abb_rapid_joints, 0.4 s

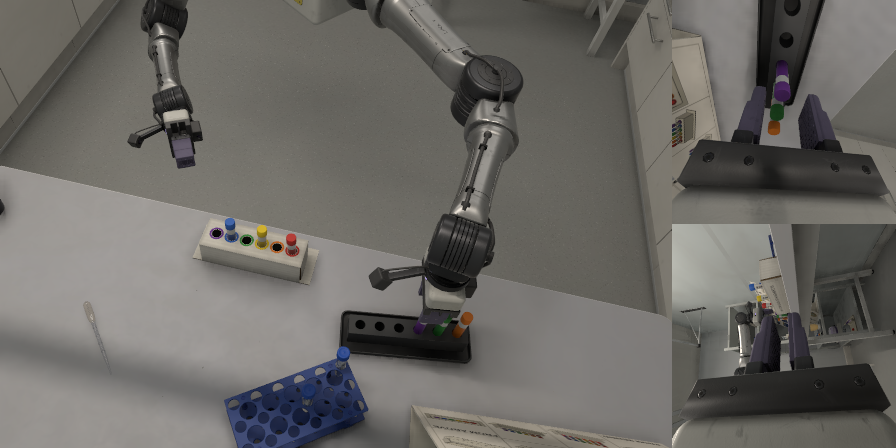R joints 31 11 -66 91 48 -5 75, 464 173 -2, 40 92 -1, 0 -1 -100, 13. L joints 63 85 -61 58 87 -91 -73, 371 785 131, 0 0 -100, -71 -71 0, 38. Torso joints 206. Base. Camera 818 959 937, -43 -39 -81, -75 66 8
T_ROB_R: MoveAbsJ [30.8,10.6,-66.3,91.3,47.6,-5.1,74.7], vmax, fine, tool0;
T_ROB_R: g_MoveTo 12.9;
T_ROB_L: MoveAbsJ [62.7,85.4,-60.7,58.2,87.0,-90.6,-72.9], vmax, fine, tool0;
T_ROB_L: g_MoveTo 38.2;
Set_torso [206.0];
Set_base [0.0,0.0,0.0];

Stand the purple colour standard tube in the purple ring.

T_ROB_L: MoveAbsJ [59.2,84.0,-62.0,56.4,88.9,-86.1,-73.4], vmax, fine, tool0;
T_ROB_L: g_MoveTo 34.2;
